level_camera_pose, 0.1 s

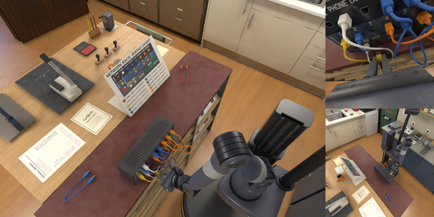R -11 1102 375, -64 63 43, 56 0 83, 15. Base. Camera 2005, 0 82 58, 100 0 0
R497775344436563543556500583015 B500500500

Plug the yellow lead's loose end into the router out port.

R496776344436563543556500583000
